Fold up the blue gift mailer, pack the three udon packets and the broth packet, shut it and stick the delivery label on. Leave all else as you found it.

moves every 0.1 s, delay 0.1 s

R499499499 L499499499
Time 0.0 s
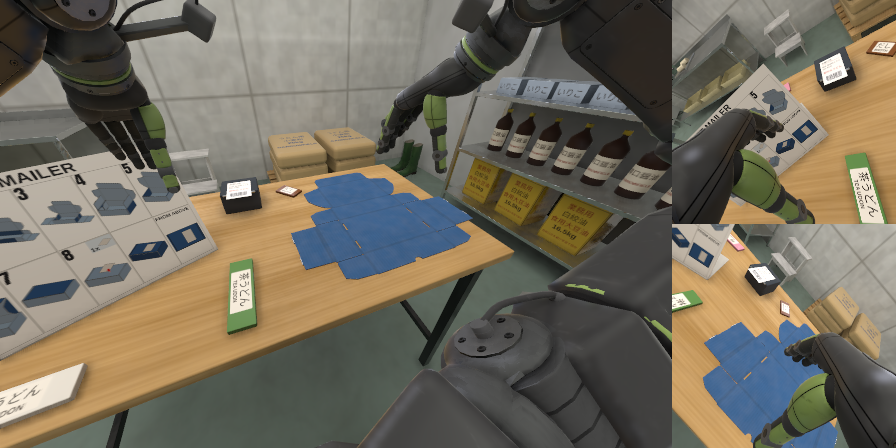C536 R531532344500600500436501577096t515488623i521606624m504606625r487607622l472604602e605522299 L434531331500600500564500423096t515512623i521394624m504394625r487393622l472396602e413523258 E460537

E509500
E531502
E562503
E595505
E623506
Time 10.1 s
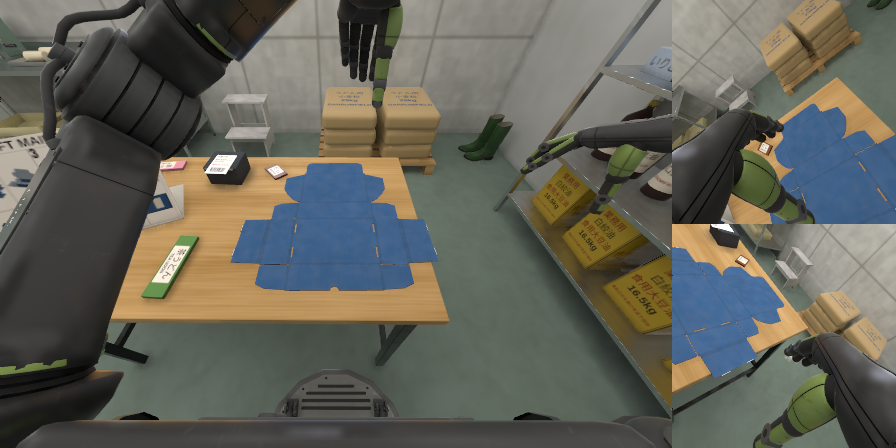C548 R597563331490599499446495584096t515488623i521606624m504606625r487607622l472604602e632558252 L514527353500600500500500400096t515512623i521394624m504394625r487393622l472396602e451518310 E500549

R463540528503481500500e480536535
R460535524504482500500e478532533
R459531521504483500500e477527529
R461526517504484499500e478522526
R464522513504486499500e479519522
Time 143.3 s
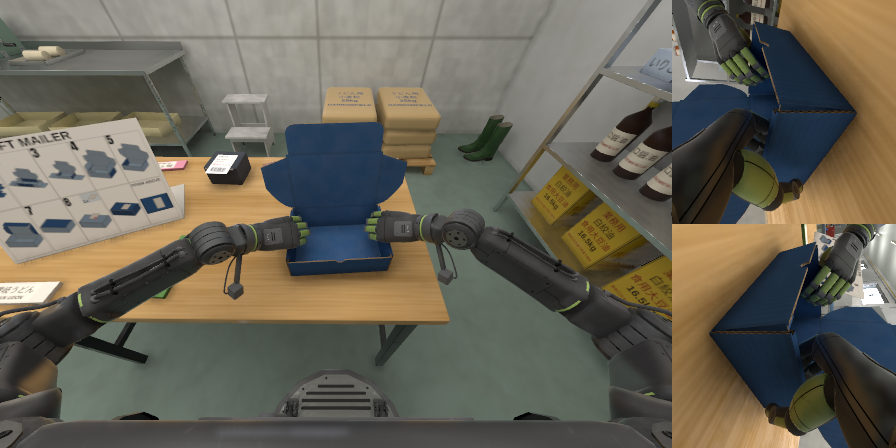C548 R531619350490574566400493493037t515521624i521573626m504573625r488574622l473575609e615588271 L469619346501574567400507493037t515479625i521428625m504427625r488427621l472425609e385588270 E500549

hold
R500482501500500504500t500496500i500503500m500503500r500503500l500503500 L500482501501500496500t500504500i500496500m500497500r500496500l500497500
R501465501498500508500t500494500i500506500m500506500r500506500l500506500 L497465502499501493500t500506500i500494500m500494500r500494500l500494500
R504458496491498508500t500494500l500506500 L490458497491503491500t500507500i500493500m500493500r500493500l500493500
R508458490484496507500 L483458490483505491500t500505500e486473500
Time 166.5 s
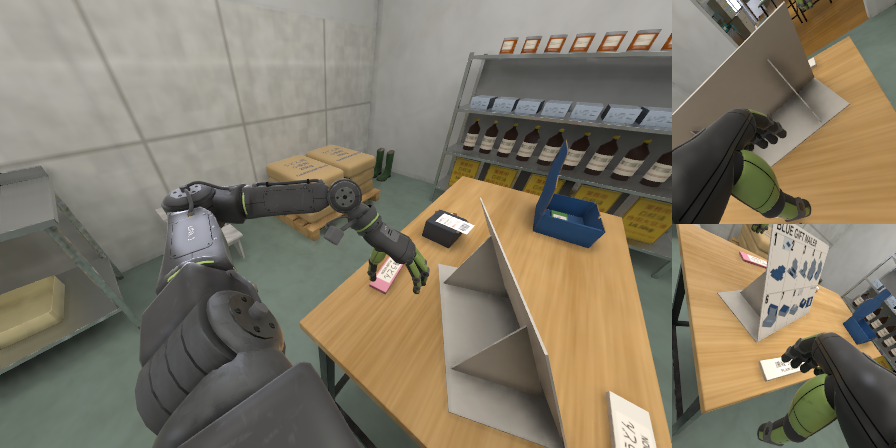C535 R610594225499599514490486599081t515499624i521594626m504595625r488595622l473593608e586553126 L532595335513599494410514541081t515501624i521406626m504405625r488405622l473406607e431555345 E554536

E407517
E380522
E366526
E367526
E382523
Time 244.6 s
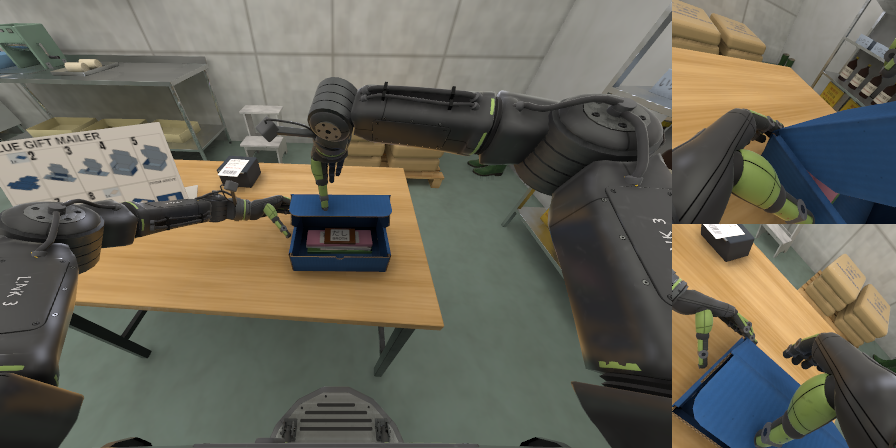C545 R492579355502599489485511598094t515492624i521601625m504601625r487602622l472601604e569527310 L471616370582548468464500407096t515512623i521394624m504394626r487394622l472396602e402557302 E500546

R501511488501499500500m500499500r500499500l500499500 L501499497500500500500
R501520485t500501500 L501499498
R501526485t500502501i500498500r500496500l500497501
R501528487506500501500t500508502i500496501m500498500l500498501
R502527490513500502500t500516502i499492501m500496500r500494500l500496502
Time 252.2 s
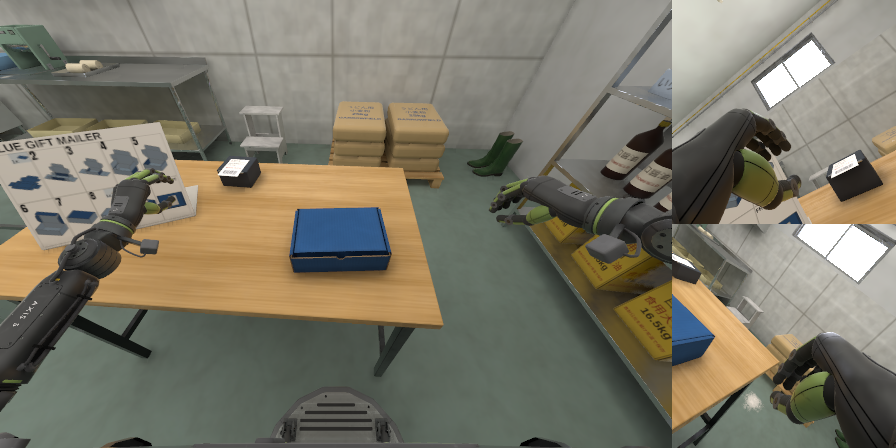C545 R587578338479587545464450579007t515536624i521557625m504558625r487556622l472559609e634554228 L389587370506548587497588452032t515474624i521429625m504426625r487427622l472425609e380594242 E500546

Rt500504500i500496500m500495500l500495500
Rt500504500i500496500m500495500
Ri500498500m500499500
Rt501514495i499493497m500496498
R500500500t503528487i498485493m500493496 L500499500
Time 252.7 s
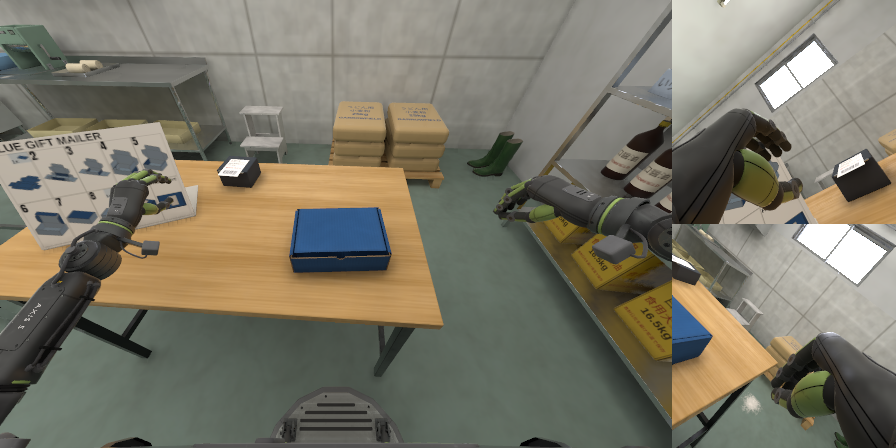C545 R588578338479586546464450579000t515540625i521552626m504551625r487551622l472553609e634554227 L389587370505547588497588453035t515478624i521428626m504428625r487427622l472425609e381596242 E500546

Rt506539476i498478489m501489494
Rt507538476i499477488m501489494
hold
Ri498475487
hold
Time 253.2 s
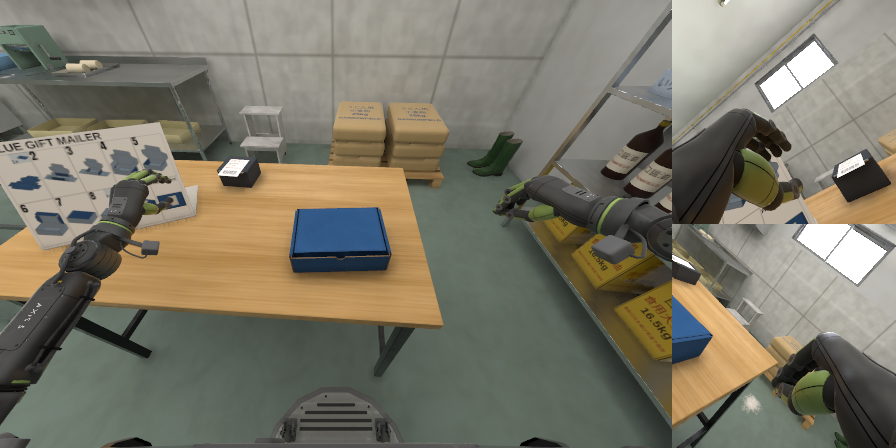C545 R588578338479586546464450579000t514549622i521553626m504550624r487551622l472553609e634554227 L389587370505547588497588453036t515478624i521428626m504428625r487427622l472425609e381595242 E500546

hold
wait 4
Le499498500
Le498497500
Le496494500
Le493489499
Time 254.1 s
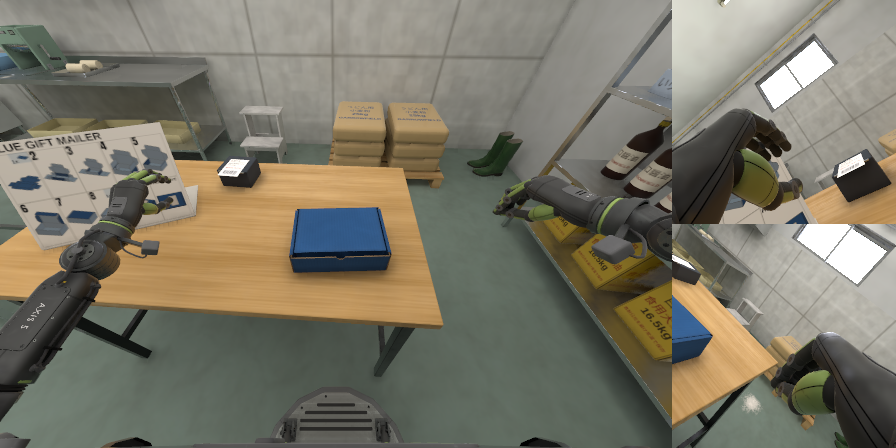C545 R588578338479586546464450579000t514549622i522552625m504550624r487551622l472553609e634554227 L388587370505547588497588453036t515478624i521428626m504428625r487427622l472425609e380595242 E500546

Le488480500
Le483470501
R500500499 Le482464503
Le485466504
hold
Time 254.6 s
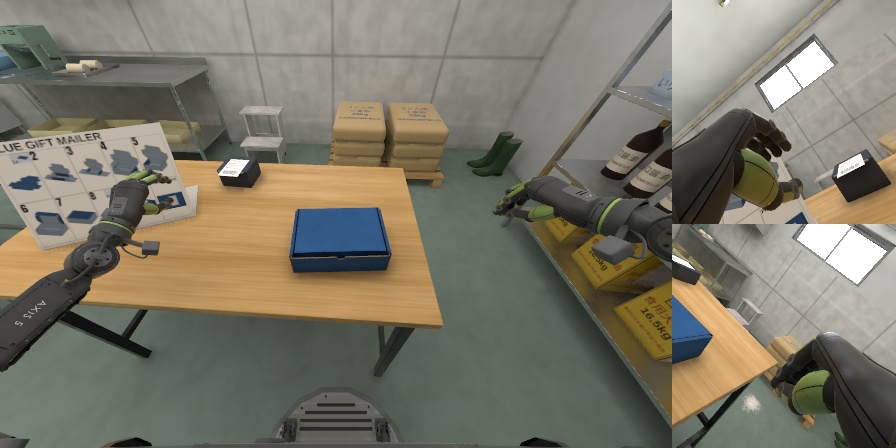C545 R588578338479586546464450579000t514549622i522552625m504550624r487551622l472553609e634555227 L389587370505547588497588453036t515478624i521428626m504428625r487427622l472425609e373583242 E500546

Le497492502
L500500500
hold
hold
B502504496
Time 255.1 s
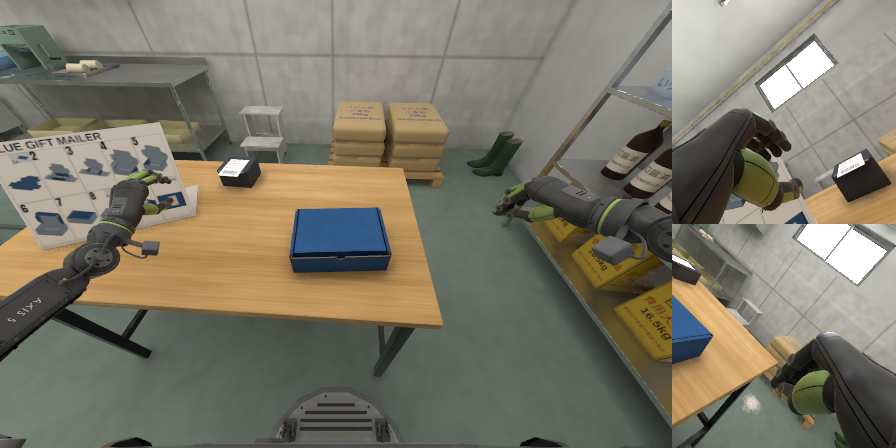C545 R588578338479586546464450579000t514549622i522552625m504550624r487551622l472553609e634554227 L388587370505547588497588453036t515478624i521428626m504428625r487427622l472425609e371577243 E500546

B509514483
R498499501 B517527468
B523537456
B525540454
B523536459
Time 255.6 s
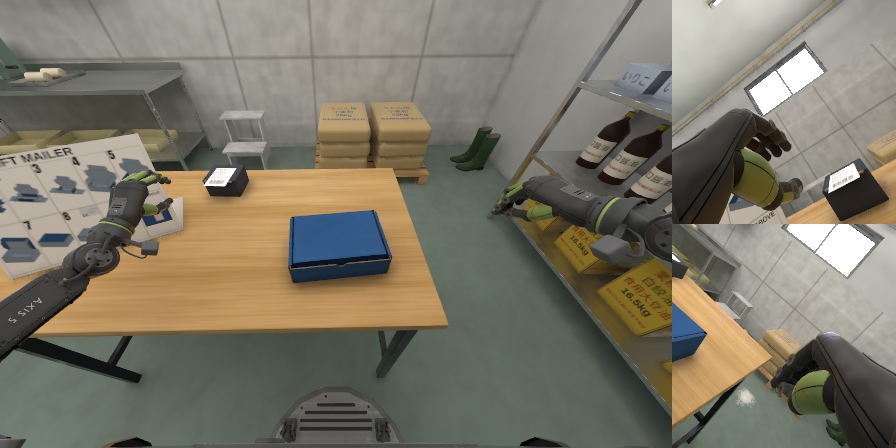C545 R587578339479586546464450579000t514549622i522552625m504550624r487551622l472553609e636554229 L388587370505547588497588453036t515478624i521428626m504428625r487427622l472425609e373577240 E500546

B515524472
B506510488
hold
hold
hold
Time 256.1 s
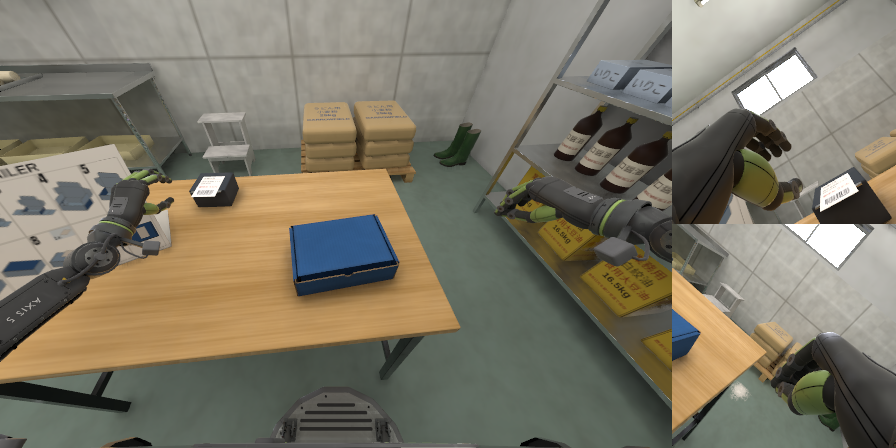C545 R588579338479586546464450579000t514549622i522552625m504550624r487551622l472553609e634555226 L389587370505547588497588453036t515478624i521428626m504428625r487427622l472425609e371577243 E500546

hold
hold
hold
hold
hold
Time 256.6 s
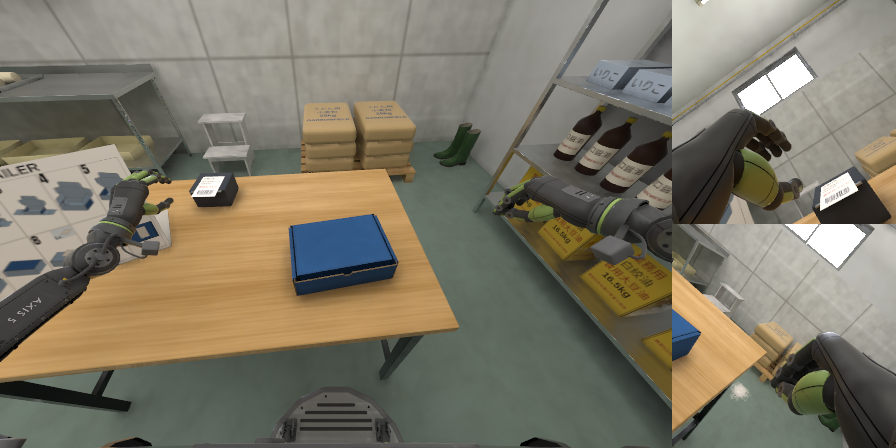C545 R588578338479586546464450579000t514549622i522552625m504550624r487551622l472553609e634554227 L389588370505547588497588453036t515478624i521428626m504428625r487427622l472425609e371577243 E500546

hold
E503500
E521502
E551504
E582507
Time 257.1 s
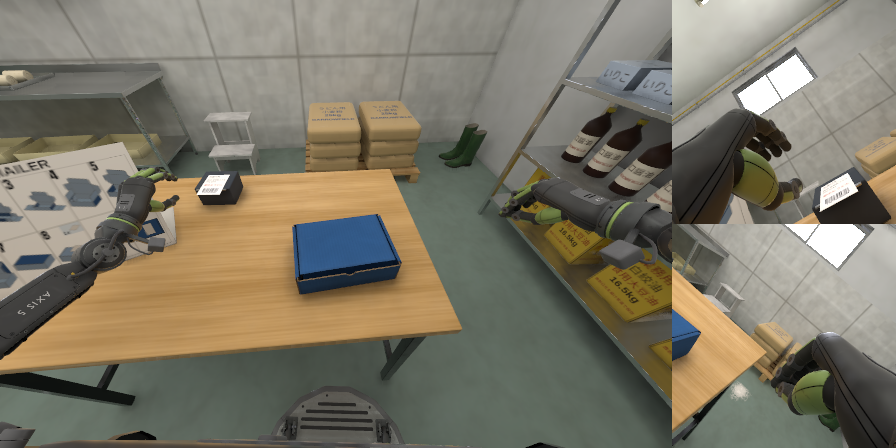C545 R592578334481586546467450580000t514549622i522552625m504550624r487551622l472553609e634554221 L395587375509547588495588453036t515478624i521428626m504428625r487427622l472425609e372577249 E503546

E600509
E598509
E575507
hold
hold
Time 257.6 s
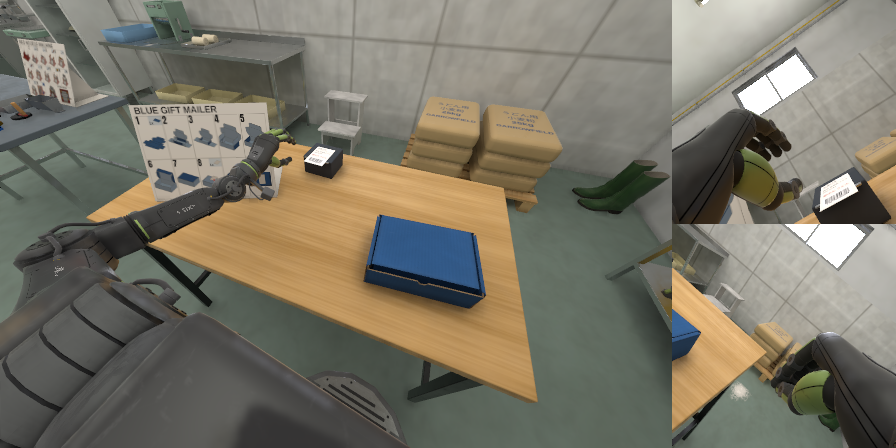C548 R629578283504586550507450586000t514549622i522552625m504550624r487551622l472553609e615554163 L470586407547547574475588460036t515478624i521428626m504428625r487427622l472425609e393576305 E529548

hold
hold
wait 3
Lt500501500i500498500
Lt500507501i500491501m500509495r500504498l500501500
Lt500519501i498479501m500519481r501521487l502513497
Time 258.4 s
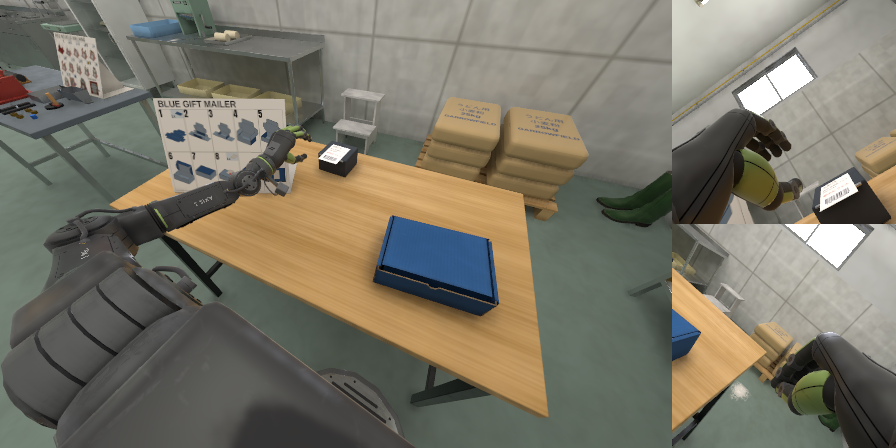C548 R630578278506586550510450586000t514549622i522552625m504550624r487551622l472553609e612554159 L477586409550547573473588461037t515479625i521427626m504428625r487427622l472425609e396576309 E531549

Lt500528500i495472499m501526463r502533466l506529484
Lt500526498i495477497m502519458r502527456l507535461
Lt500516497m501509474r501510464l503521460
Lr501501481l500505471
Lm500500495l500499487
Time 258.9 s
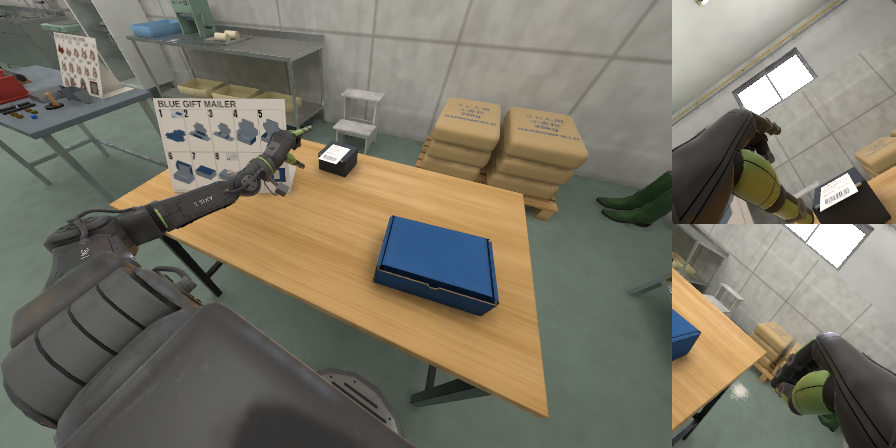C548 R630578278506586550510450586000t514549622i522552625m504550624r487551622l472553609e612554159 L477586409550547573473588461070t515511623i515396624m506457578r490460573l478462569e396576309 E531549

hold
Lr500500496l501500497
L499500500
L499502501499499501500r500500498
L498504502498498501500r500500499
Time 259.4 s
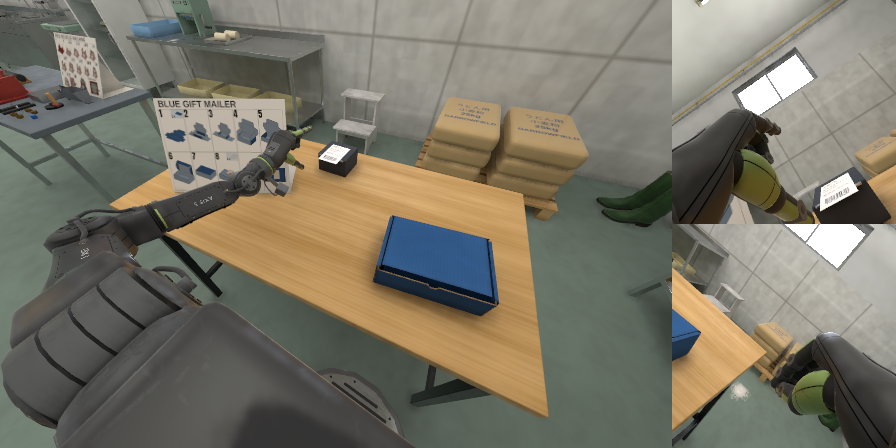C548 R630578278506586550510450586000t514549622i522552625m504550624r487551622l472553609e612554159 L476587409550548573473588461071t515512623i515396624m506457574r490460567l479461560e396576309 E531549

L498506503498498502500e502505499
L497509503497497502500e502508498
L496511503496497503500e502508498
L497512502496498503500e502507498
L497513502496498503500e503508498
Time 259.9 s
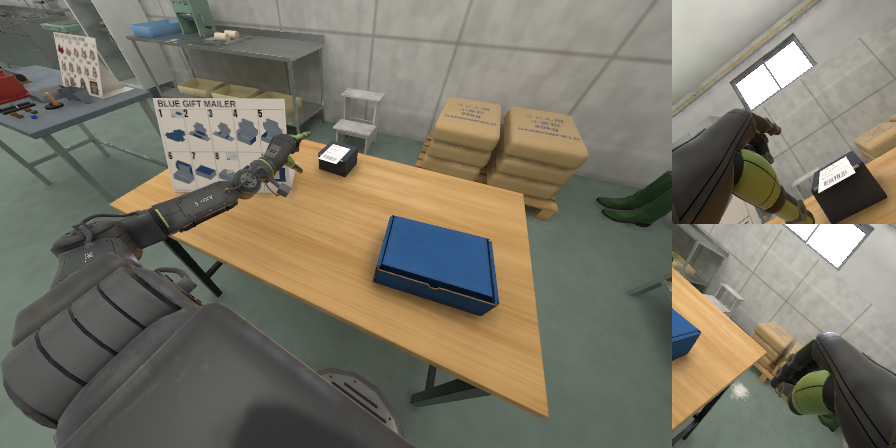C548 R630577278506586550510450586000t514549622i522552625m504550624r487551622l472553609e612554159 L475592410544554572471584455071t515512623i515396624m506457574r490460566l479461560e397579309 E531549

L499515501495499504500e503509498
L500516499495500504500e503508498
L501514498496501503500e504510497
L503513497496502502500e504510497
L505512496497503502500e504511496
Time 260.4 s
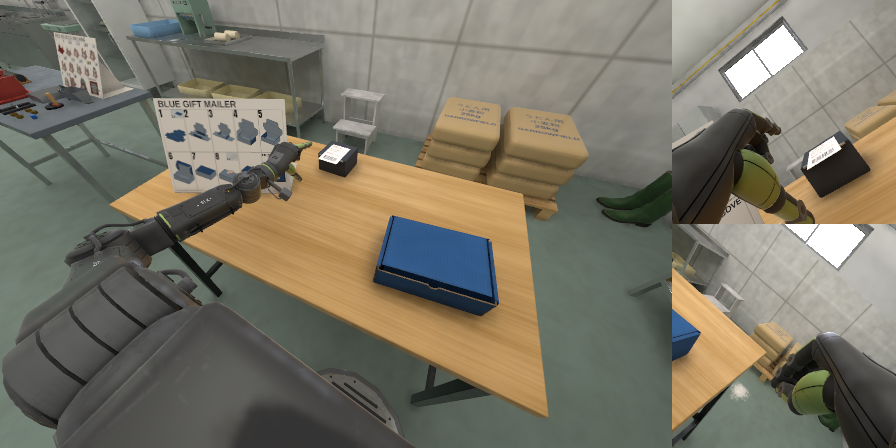C548 R630577278506586550510450586000t514549622i522552625m504550624r487551622l472553609e612554159 L475600410541562567467579448071t515512623i515396624m506457574r490460566l479461560e399584307 E531549

L505509495499504501500e504511496
L505506495500505500500e504510496
L506504496500504499500e505510496
L505500497502503498500
L504499497503503498500
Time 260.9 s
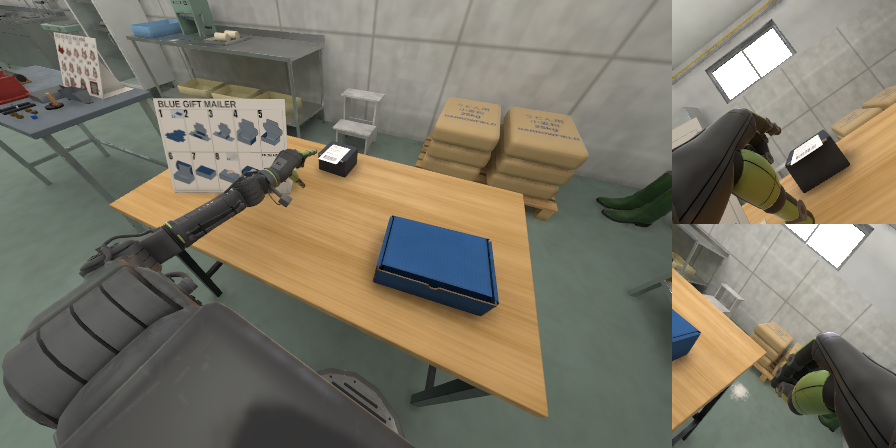C548 R630578278506586550510450586000t514549622i522552625m504550624r487551622l472553609e612554159 L478605407545563563463578449071t515512623i515396624m506457574r490460566l479461560e401590306 E531549

L503497497504502497500
L501495499505501496500e505510496
L500495500505500496500e504508497
L498493502506499496500e504507497
L496495502505498497500e504507497
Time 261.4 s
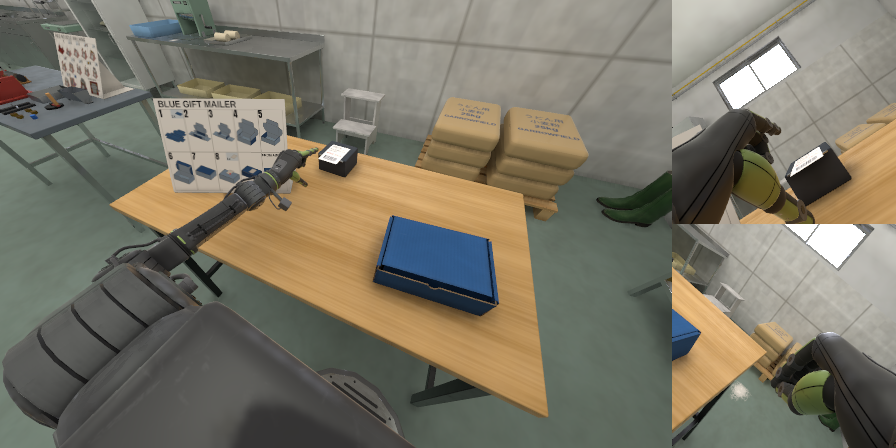C548 R630578278506586550510450586000t514549622i522552625m504550624r487551622l472553609e612554159 L479602407551555566467584456071t515512623i515396624m506457574r490460566l479461560e404595303 E531549

L496496502504498497500e504507497
L496496502503497497500e503506497
L497496502503497498500
L498497502502498499500
L498498502501499499500
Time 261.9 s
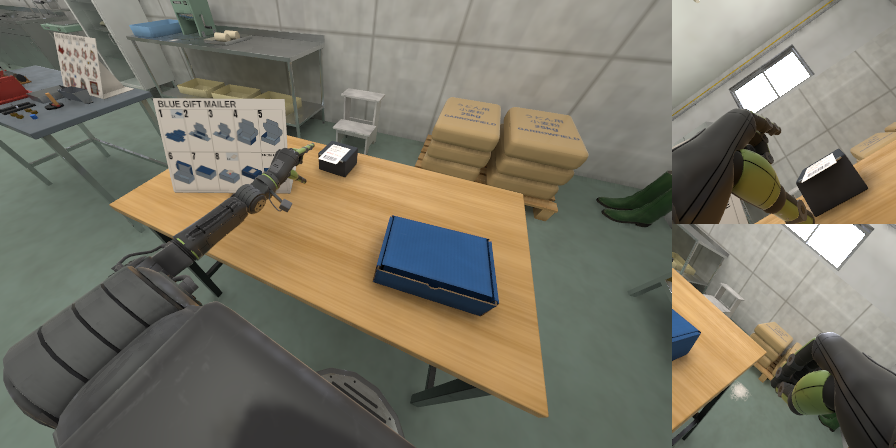C548 R630578278506586550510450586000t514549622i522552625m504550624r487551622l472553609e612554159 L477600408550548572473588461071t515512623i515396624m506457574r490460566l479461560e405598302 E531549

hold
hold
hold
L503508505t500490501i500510501
L507516510t500488501i500512501
L509519513t500486501i500513501
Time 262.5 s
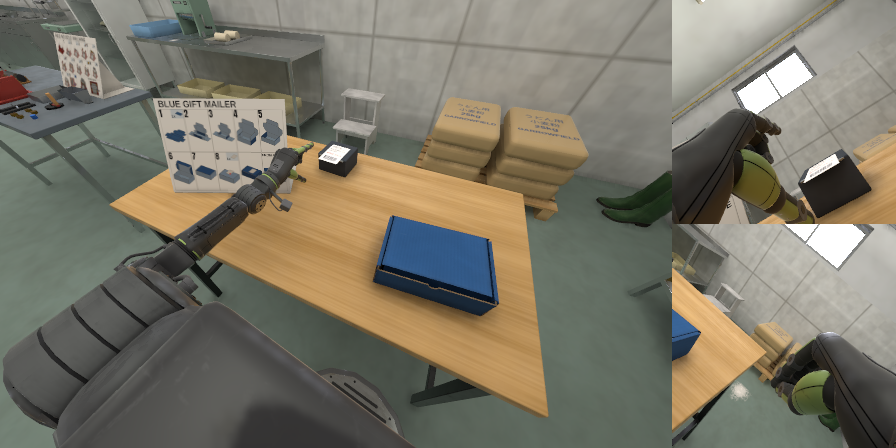C548 R630578278506586550510450586000t514549622i522552625m504550624r487551622l472553609e612554159 L477601410550547573473588461068t515510624i515398625m506457574r490460566l479461560e407599302 E531549

L510517514501500500500t500488500i500511500
L509513513t500487500i500511500
L507508510t500487500i500510500
L504503506t500488500i500511500
Lt500499500i500502500
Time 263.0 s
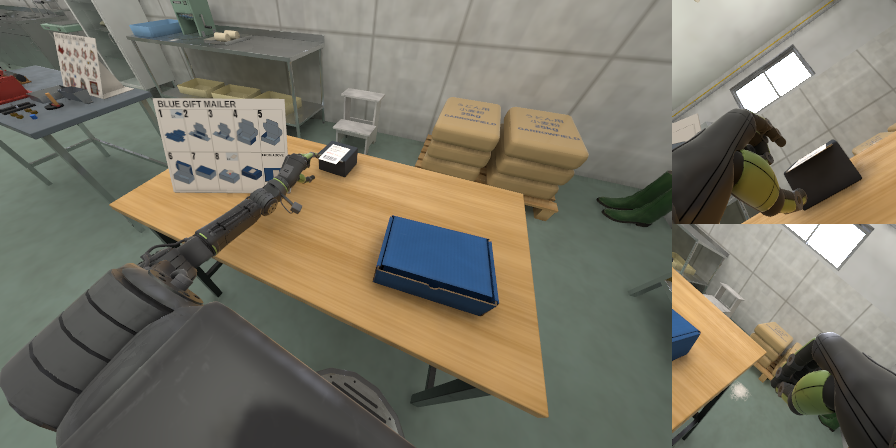C548 R630578278506586550510450586000t514549622i522552625m504550624r487551622l472553609e612554159 L482609416550546573473589462036t515488624i515419626m506457574r490460566l479461560e413600308 E531549

Lt501490499i501511498m500500499r500499499l500500499
Lt500498500i500504500m500499500r500499500l501500500
Lt500497500l500500501
Lt500493499i500507499l500500499
L499500500t501478495i502522494m500500497r500500497l500500498
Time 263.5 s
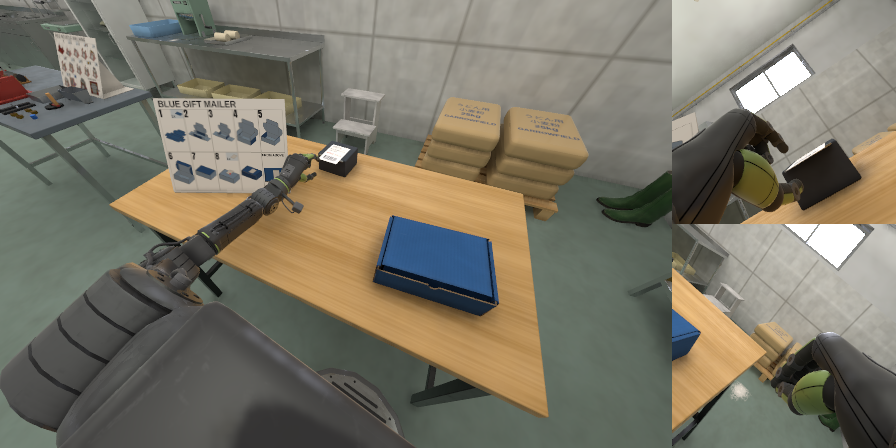C548 R630578278506586550510450586000t514549622i522552625m504550624r487551622l472553609e612554159 L482609417550546573473589462023t515480624i516428626m506456574r490459566l479461560e414600309 E531549

Lt500500501i499498500m500501500r500501500l501500500
L499500500t500507502i499491502m500500501r500500501l500500501
Lt499512502m500500502
hold
hold
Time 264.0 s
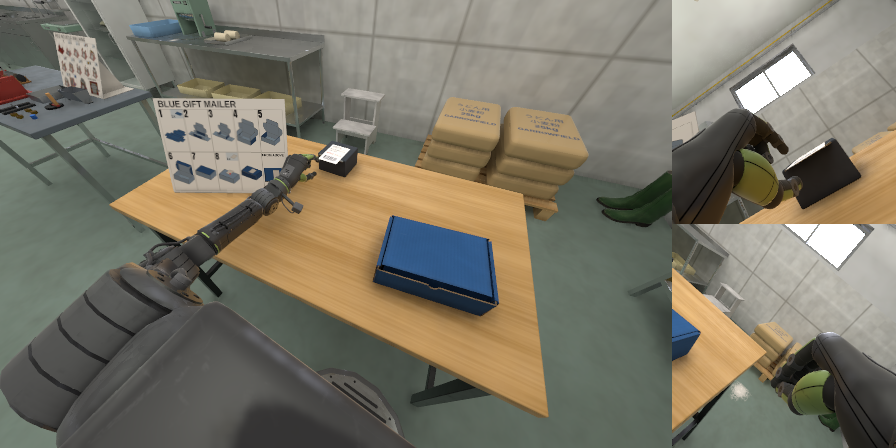C548 R630578278506586550510450586000t514549622i522552625m504550624r487551622l472553609e612554159 L482610417550547573473588462020t515477625i515429626m506456574r490460566l479461559e414600309 E531549

L508501510t500498500i500501500
L517502521t500498500i499502500
L521502525t500494499i500505499m500500499r500500499l500500499
L519502525t500496500i500505500m501500500l501500500
L514501520t500501500i500501500m500500501
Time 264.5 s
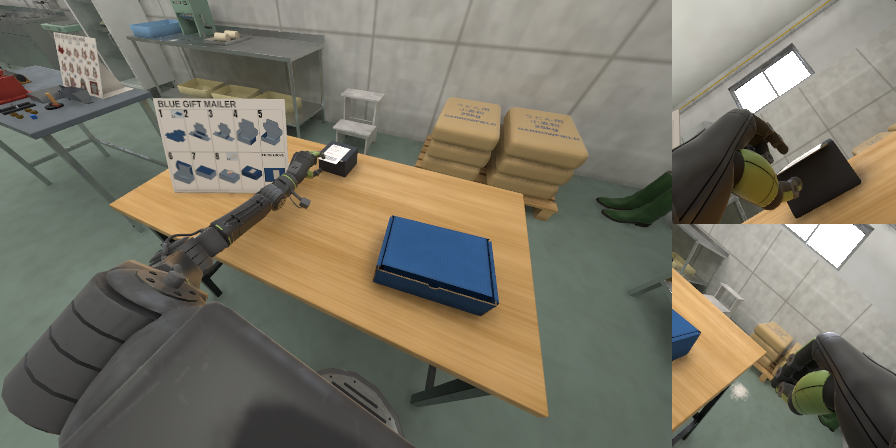C548 R630578278506586550510450586000t514549622i522552625m504550624r487551622l472553609e612554159 L488611424550546573473589462018t515476624i515430625m506456574r490460566l479461559e421599316 E531549

L509499514t500497500i500504499m500500499
L505500507t500498500i500502500m499500500
Lt500497499i500504499
L499499499t501494499i501507499m500500498r500500498l500500498
Lt500499500i500501500m500500501r499500500l499500500
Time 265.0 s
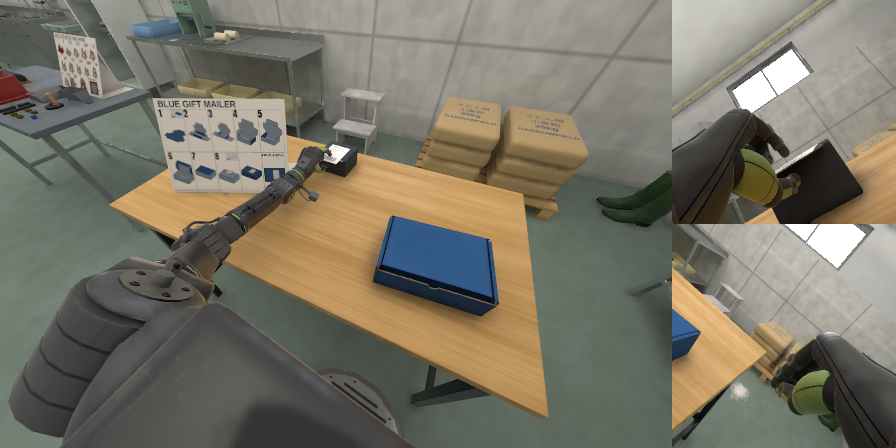C548 R630578278506586550510450586000t514549622i522552625m504550624r487551622l472553609e612554159 L492611431550547573473589462012t515472624i515435625m506457574r490460566l479461559e428597322 E531549

Lt500496499i500503499m500500499r500500499l500500499
Lt499499501i499501501m500500502r500500501l500500501
Lr500500501
Lt500499501
Li500502500
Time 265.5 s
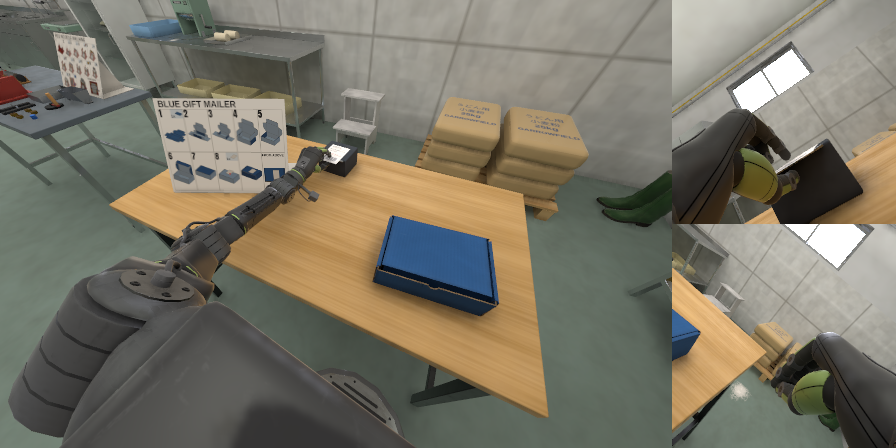C548 R630578278506586550510450586000t514549622i522552625m504550624r487551622l472553609e612554159 L492611431550547573473588462006t515468624i515439626m506457574r490460566l479461559e428597322 E531549

Lt501493498i501507498m500500498r500500498l500500499
Lt500496500i501505500m500499500r500500501l500500501
Lm500499500r500500501l500500501
Lt499499501i500502501m500500501r500500501
Lt500497500i500504500
Lt500496500i500505500
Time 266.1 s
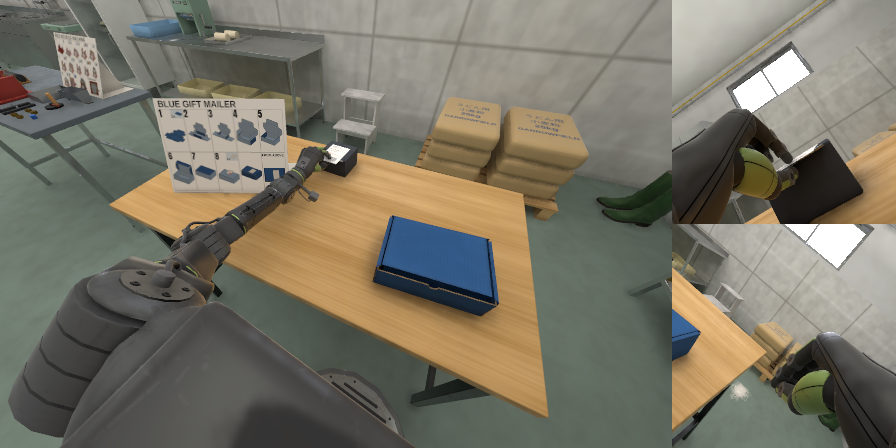C548 R630578278506586550510450586000t514549622i522552625m504550624r487551622l472553609e612554159 L492611431550547573473588462000t515464624i516444626m506456574r490460566l478461560e428597322 E531549

Lt500496500i500501500
Lt500497500
Lt500496499i501506498m500500499l501500499
Lt501493497i502512496m500500497r500500497l501500497
Lt501490496i502515495
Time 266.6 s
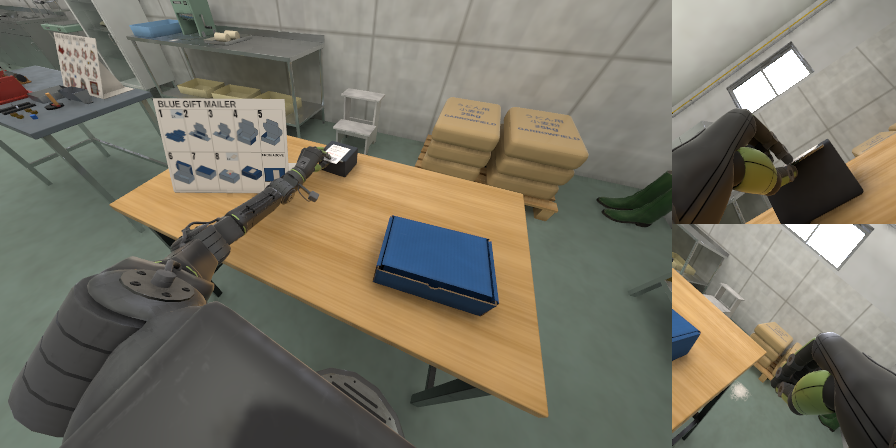C548 R630578278506586550510450586000t514549622i522552625m504550624r487551622l472553609e612554159 L492611431550546573473589462000t515461625i516445626m506456574r490460566l479461560e428597322 E531549

L500499499m500500497r500500497l501500497
L498495496i502513495m500500497r500500497l501500497
L495489492i502512495m500500497r500500497
L492480486m500500497r500500497l500500498
L490472483t501490497i502511496m500500497r500500497l500500498
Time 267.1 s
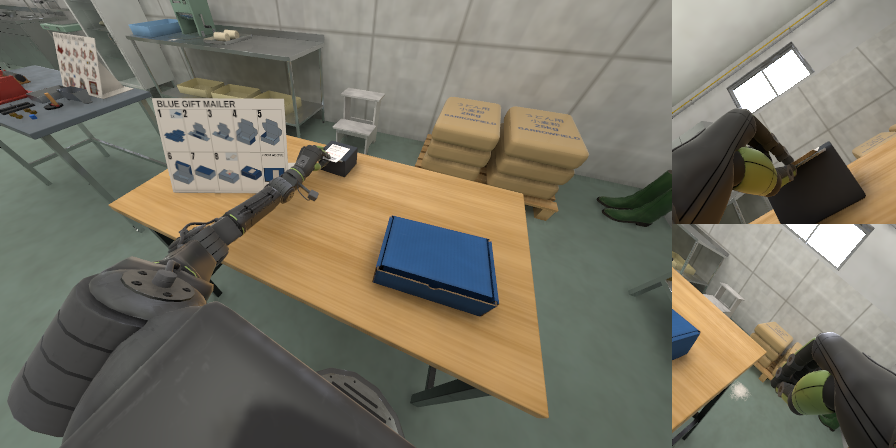C548 R630578278506587550510450586000t514549622i522552625m504550624r487551622l472553609e612554158 L491609429550547573474588462000t515460624i517449625m506456569r490460561l479461555e426597320 E531549

L491470484m500500497l500500498
L492470487m500500497r500499498l500499498
L493469488
L493468488t502490496m500499498r500499498l500499499
L493469488
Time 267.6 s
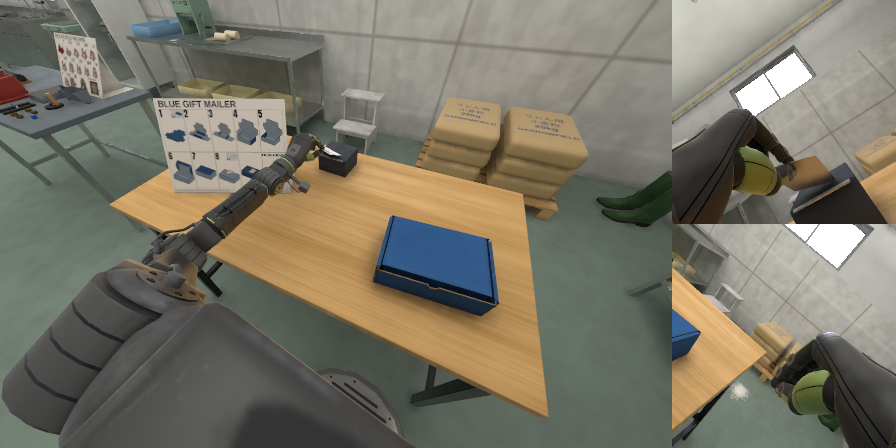C548 R630578278506586550510450586000t514549622i522552625m504550624r487551622l472553609e612554159 L487594422550547573473588462000t515460624i517450625m506456565r490460558l479460552e416597315 E531549

L493471490
L496482494m500500499r499499499l500499499
L498493498
hold
L500499500r500498499
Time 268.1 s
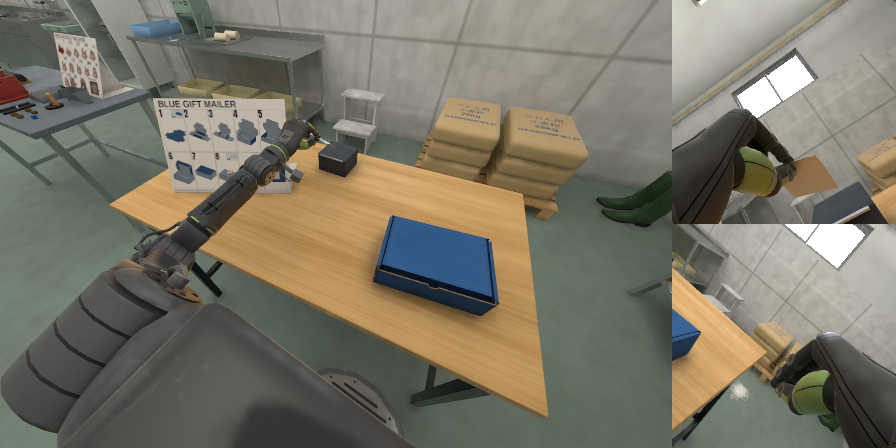C548 R630578278506586550510450586000t514549622i522552625m504550624r487551622l472553609e612554159 L485583418550547573473588462000t515460624i517450625m506455563r490459556l478459551e412595313 E531549

hold
B497494506
B493483516
B488470528
B484460538
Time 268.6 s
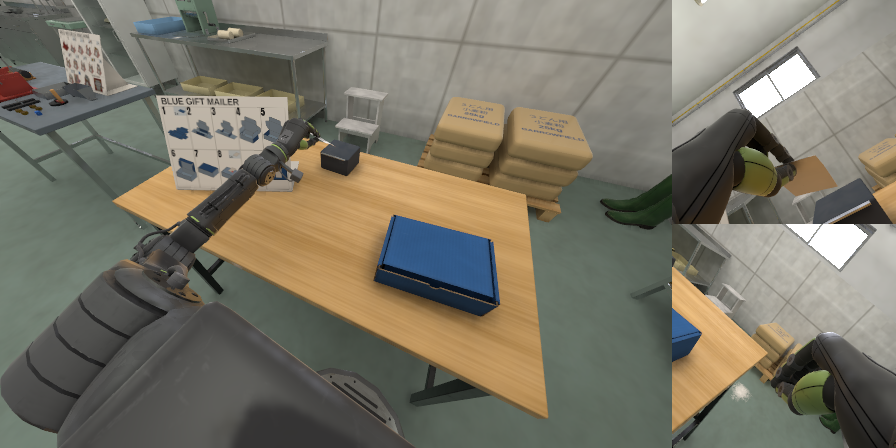C548 R631577278506587550510450586000t514549622i522552625m504550624r487551622l472553609e613553157 L485584417550547573474588461000t515460624i517450625m506455563r490457555l478458551e414595311 E531549

B481451546
B479445551
B478441555
B478442555
Lt503489496i501510496 B479444553
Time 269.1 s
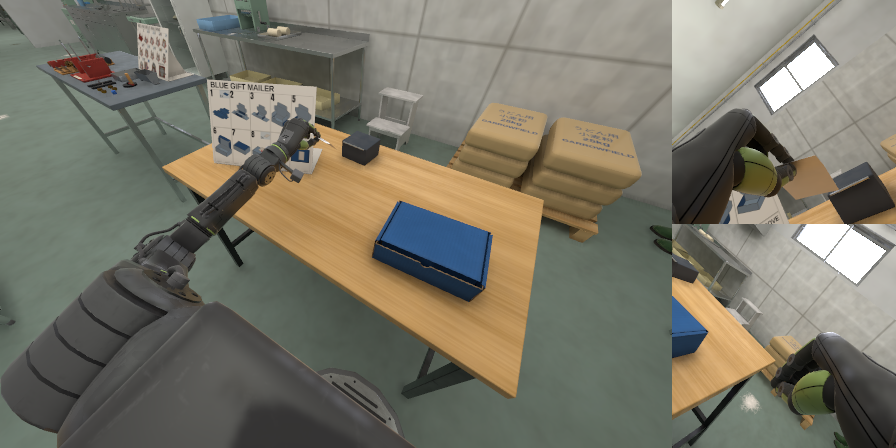C548 R631578278506586550510450586000t514549622i522552625m504550624r487551622l472553609e612554159 L485582418550546573473589462000t515460624i517450625m506455563r490457555l478458551e413595313 E531549

B481449548
B484457540
B487467531
B491479521
B496491509
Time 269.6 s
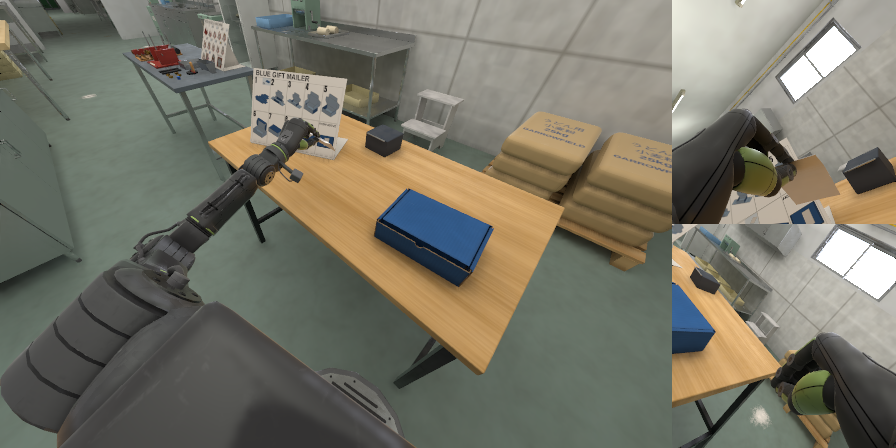C548 R630578278505586550510449586000t514549622i522552625m504550624r487551622l472553609e611554160 L485582418550546573473589462000t515460624i517450625m506455563r490457555l478458551e411595314 E531549

hold
hold
hold
hold
hold
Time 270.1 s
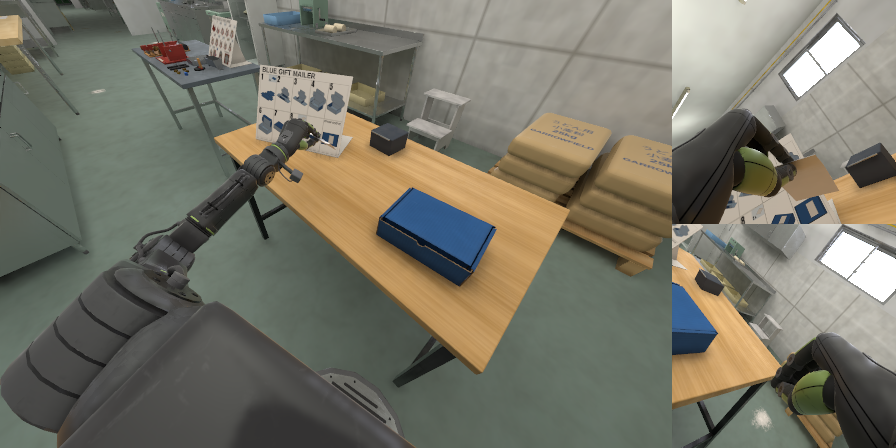C548 R630577278506587550510450586000t514549622i522552625m504550624r487551622l472553609e612553159 L485583417550547573474588462000t515460624i517450625m506455563r490457555l478458551e413595312 E531549

hold
hold
hold
E493499
E471497
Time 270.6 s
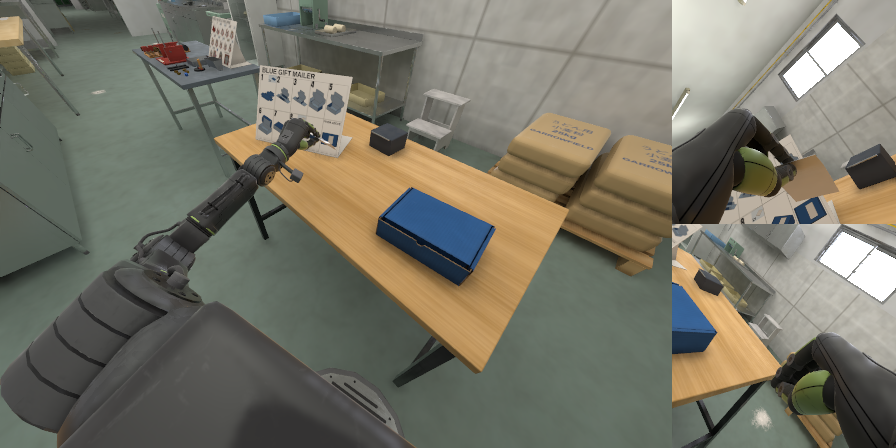C548 R630578278506586550510450586000t514549622i522552625m504550624r487551622l472553609e612554159 L485583418550546573473589462000t515460624i517450625m506455563r490457555l478458551e412595313 E531549

E441494
E417491
E411490
E428492
hold
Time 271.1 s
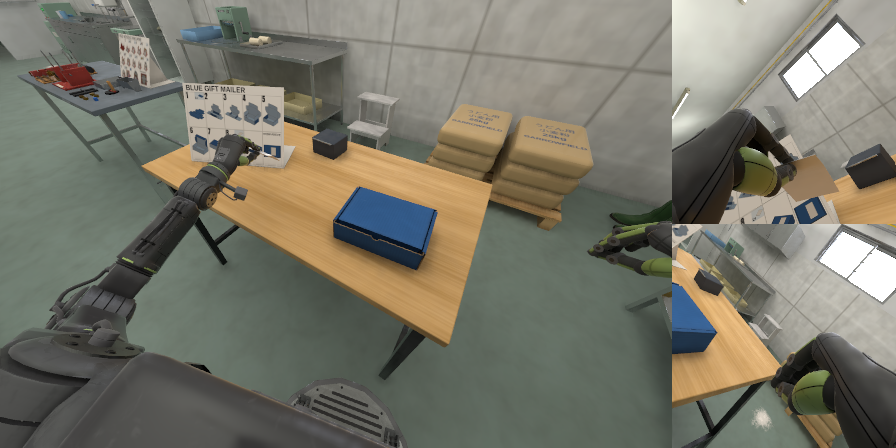C546 R611578314491586549484450585000t514549622i522552625m504550624r487551622l472553609e629554195 L431583404526547585486589456000t515460624i517450625m506455563r490457555l478458551e393596283 E514547

hold
hold
hold
hold
hold
Lt504489496i501509496
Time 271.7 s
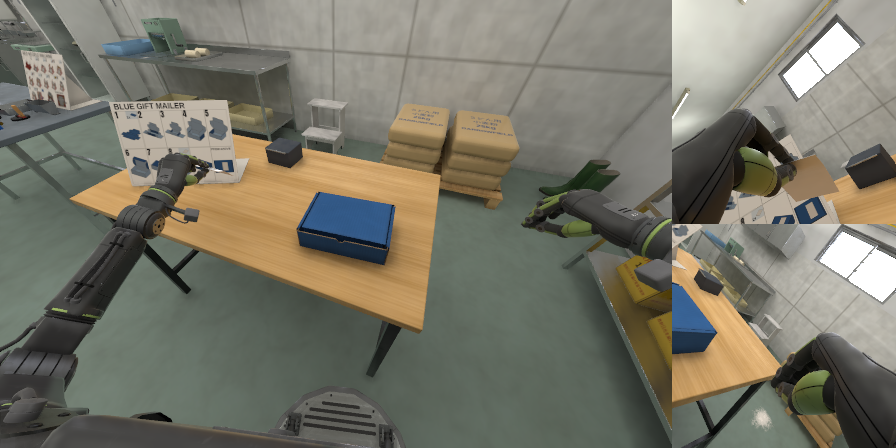C545 R598578329483586547472450582000t514549622i522552625m504550624r487551622l472553609e633554214 L406583392513547588493589454000t515460624i517450625m506455563r490457555l478458551e386596266 E506546

L507499498
L521499494500501500500
L536500490500503500500
L549500486500503500500
L557499484500503500500
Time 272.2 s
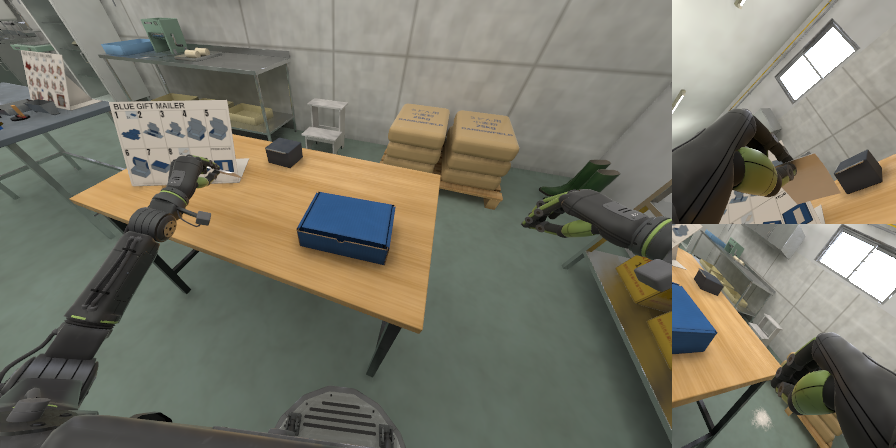C545 R598578329483586547472450582000t514549622i522552625m504550624r487551622l472553609e633554214 L418584389516547587491588454000t515460623i517449625m506455563r490457555l478458551e391602266 E506546

L559499484500504500500
L559500484500504500500
L559500483500504500500
L559500483500504500500
L558500484500504500500
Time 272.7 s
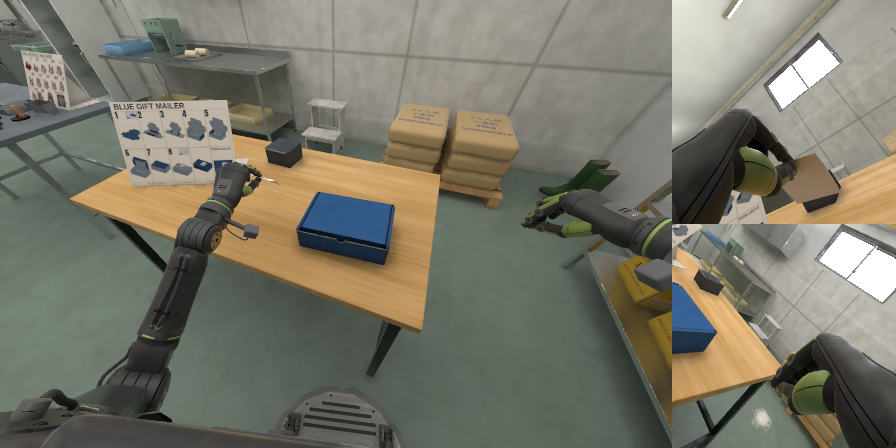C545 R598579329483586547472450582000t514549622i522552625m504550624r487551622l472553609e632554214 L450584380521547586488588455000t516460624i517449625m506455563r490457555l478458551e413618265 E506546

R494500503499498499500 L558500484500504500500
R482501510498494498500 L558499484500505499500
R469502517496490496500 L558500485500505499500
R458503523494487495500 L558501485500504500500e539506496
R452504527493484494500 L558501485500504500500e538504495
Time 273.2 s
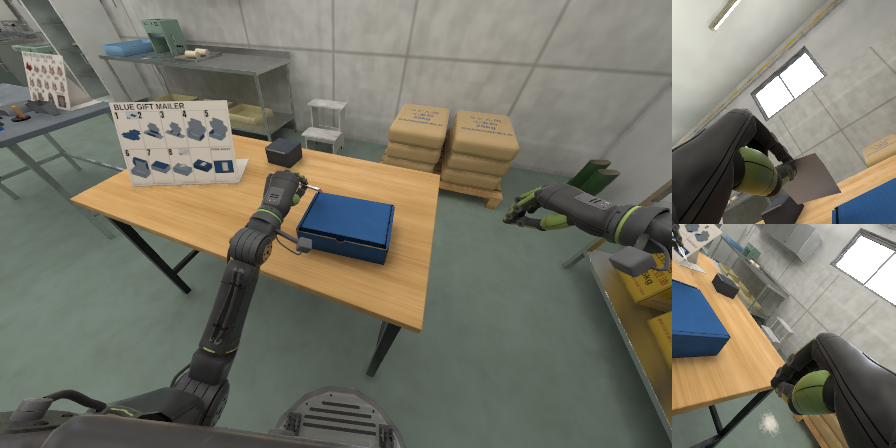C545 R588580334482589542461455580000t514549622i522552625m504550624r487551622l472553609e634552222 L482584372528547584485588456000t516460624i517449625m506455563r490457555l478458551e437626264 E506546

R451504527493483493500 L557503484500504500500e537502493
R450504527493484493500 L550509486500504499500e525501492
R450504527494484494500 L534519490e511502490
R450504527494484494500 L517524493e501503489
R450504526493484494500 L504521495500501500500e495503490
